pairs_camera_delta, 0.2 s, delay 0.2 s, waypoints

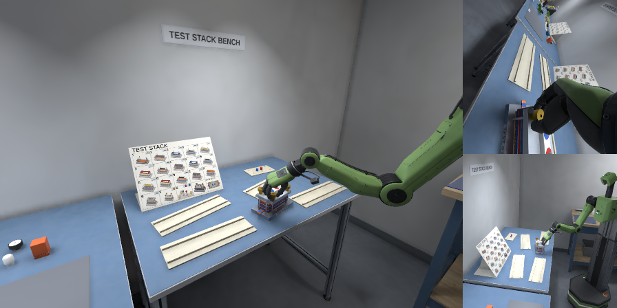R 176 171 885, -6 74 67, -99 3 -13, 21, tips 15 27 125, 24 63 126, 6 64 126, -10 40 66. Base. Camera 559, 1 -95 -32

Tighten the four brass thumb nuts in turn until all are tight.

position x=+0 y=+0 z=+1 rotation rx=-1.6 ry=+2.0 rz=+0.5 grip=-18 thumb thumb_x=+5 thumb_y=+40 thumb_z=-20 index index_x=-4 index_y=-20 index_z=-9 middle middle_x=-1 middle_y=-18 middle_z=-10 ring ring_x=+0 ring_y=+0 ring_z=-3 | base forward=+0 left=+0 turn_left=+0.0
